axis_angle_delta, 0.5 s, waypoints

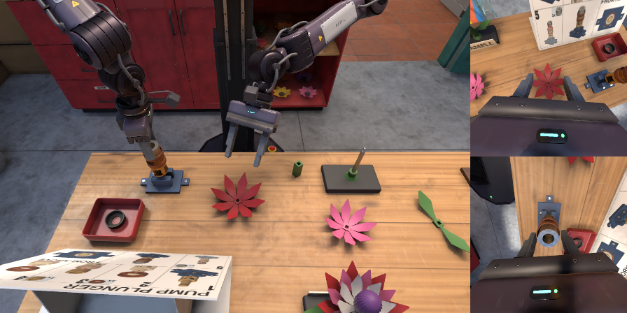R 451 -247 164, 0 -1 -100, 100 6 0, 50. L 517 -19 177, 56 -31 -77, -47 -88 0, 61. Base. Camera 927 -45 678, -64 1 -77, 6 100 -4

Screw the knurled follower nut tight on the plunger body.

right position: 0.0 0.0 0.0; rotation: 0.00 0.01 -1.00 35.1; gripper: 3.1
left position: 0.0 0.0 0.0
base: 0.0 0.0 0.0
